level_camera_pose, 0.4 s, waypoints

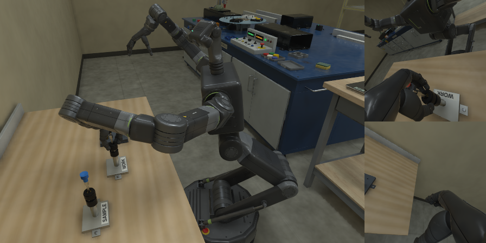R -228 372 1321, 0 100 0, -100 0 6, 96, tips 15 -12 123, 21 106 124, 4 106 125, -13 107 122, -28 104 102. L -267 549 750, 0 100 2, -52 1 -85, 30, tips 16 -24 124, 23 -70 125, 6 -68 125, -10 -43 56, -22 -42 51. Camera 1525, -1 52 86, 100 1 0
R443593580500600500400500506096t500500500i500500500m500500500r500500500l500500500 L433637437500600502448501415030t500500500i500500500m500500500r500500500l500500500

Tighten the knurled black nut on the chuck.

L433637437500600501448501415038t499504500i500496500m500496500r500501500l501501501
